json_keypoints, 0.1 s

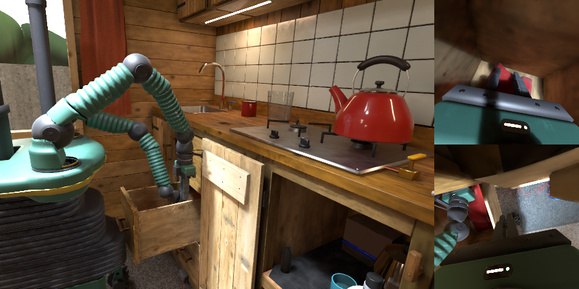R 494 -131 631, 0 0 -100, 9 -100 0, 7. L 648 66 406, 72 11 -68, 15 -99 0, 32. Base. Camera 164 -1095 1117, 43 87 -25, 90 -43 4
{"right": {"points": [494.1, -131.0, 751.0, 492.8, -117.5, 631.0, 495.2, -144.0, 631.0]}, "left": {"points": [561.7, 52.8, 488.0, 652.4, 40.3, 406.1, 644.3, 91.7, 405.9]}, "base": [0.0, 0.0, 0.000]}

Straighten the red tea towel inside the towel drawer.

{"right": {"points": [494.3, -130.8, 750.8, 492.9, -116.6, 630.9, 495.5, -144.7, 630.8]}, "left": {"points": [573.7, 54.0, 468.7, 664.3, 41.3, 386.7, 656.3, 92.8, 386.5]}, "base": [-0.1, 0.0, 0.000]}
